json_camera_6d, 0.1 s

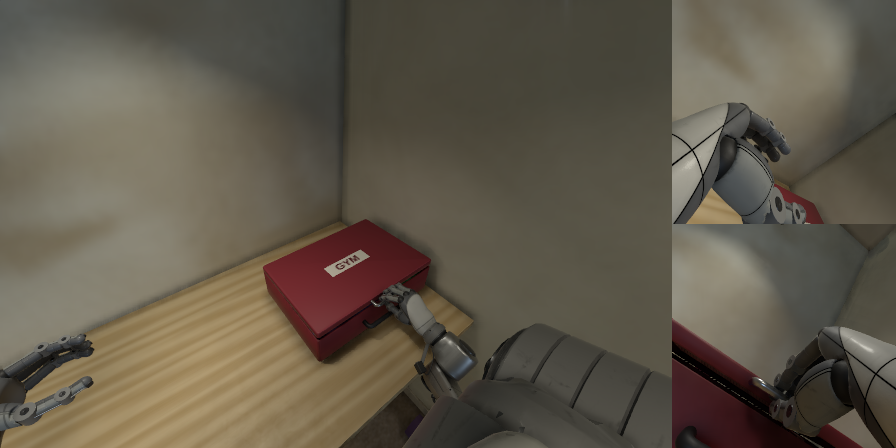R 145 222 834, -55 -6 83, -27 -93 -24, 0, tips 17 42 133, 25 55 135, 7 56 134, -11 59 130. L -400 215 437, 80 -35 49, 61 49 -63, 59, tips 12 -13 134, 25 -88 136, 7 -88 135, -11 -89 132. Base. Head -41 36. Camera 1599, 0 -81 -58
{"right": {"position": [0.145, 0.222, 0.834], "rotation": [-0.793, 0.356, -0.494, -0.267, -0.932, -0.244], "gripper": 0.000, "thumb": [0.017, 0.042, 0.133], "index": [0.025, 0.055, 0.135], "middle": [0.007, 0.056, 0.134], "ring": [-0.011, 0.059, 0.130]}, "left": {"position": [-0.400, 0.215, 0.437], "rotation": [0.020, -0.797, -0.604, 0.605, 0.491, -0.627], "gripper": 0.059, "thumb": [0.012, -0.013, 0.134], "index": [0.025, -0.088, 0.136], "middle": [0.007, -0.088, 0.135], "ring": [-0.011, -0.089, 0.132]}, "base": [0.000, 0.000, 0.000], "head": [-0.721, 0.620]}

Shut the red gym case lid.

{"right": {"position": [0.146, 0.225, 0.835], "rotation": [-0.796, 0.351, -0.492, -0.262, -0.934, -0.242], "gripper": 0.000, "thumb": [0.011, 0.056, 0.128], "index": [0.024, 0.049, 0.132], "middle": [0.007, 0.055, 0.134], "ring": [-0.011, 0.056, 0.128]}, "left": {"position": [-0.399, 0.215, 0.436], "rotation": [0.021, -0.797, -0.604, 0.605, 0.491, -0.627], "gripper": 0.059, "thumb": [0.013, -0.013, 0.134], "index": [0.025, -0.088, 0.136], "middle": [0.007, -0.089, 0.135], "ring": [-0.011, -0.089, 0.132]}, "base": [0.000, 0.000, 0.000], "head": [-0.719, 0.620]}
